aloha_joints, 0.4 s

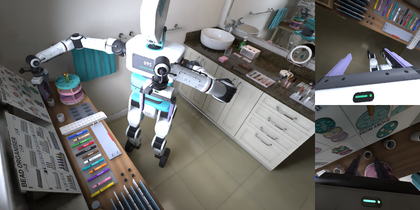R joints 35 85 -43 73 -91 82 49, 366 -637 99, -1 1 -100, -89 -46 0, 54. L joints 109 40 -79 103 111 -108 68, 407 168 353, 0 0 -100, 0 -100 0, 128. Torso joints 399. Base. Camera 969 349 961, -70 -22 -68, -39 92 10
[1.911, 0.695, -1.385, 1.802, 1.934, -1.890, 1.194, 1.00, 0.620, 1.491, -0.752, 1.280, -1.592, 1.435, 0.859, 0.42, 0.399, 0.000, 0.000, 0.000]

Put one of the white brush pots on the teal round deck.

[1.911, 0.694, -1.385, 1.802, 1.934, -1.890, 1.194, 1.00, 0.582, 1.473, -0.776, 1.264, -1.590, 1.363, 0.818, 0.42, 0.399, 0.000, 0.000, 0.000]
